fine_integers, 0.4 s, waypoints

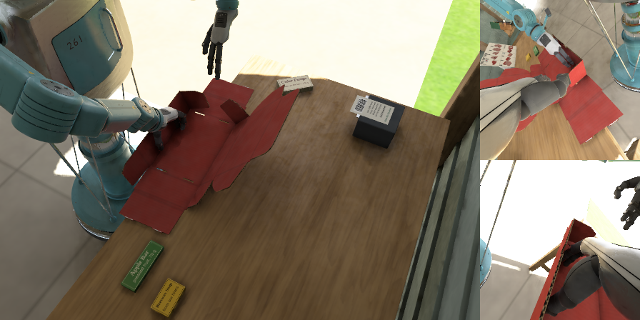R 351 -17 803, 4 0 -100, 7 100 0, 80, tips 14 -1 124, 21 94 125, 4 94 125. L 410 252 931, 14 19 -97, -12 98 17, 47, tips 61 -84 78, 27 -143 96, 4 -150 106. Base. Camera 857 -576 1689, -26 52 -81, 90 43 0
35132,-1671,80251,1055,31022,-1,8009,1445,-78,12447,2103,9422,12527,421,9440,12509,40987,25222,93089,-1582,29769,2707,4746,6118,-8422,7780,2715,-14328,9646,402,-15008,10627,0,0,0

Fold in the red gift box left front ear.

34505,-1738,80135,1065,31048,10,8056,1525,-107,12432,2120,9491,12534,425,9387,12509,41857,23183,93100,-3369,30268,2182,4752,6029,-8436,7785,2766,-14399,9632,373,-15000,10556,3,-6,-1
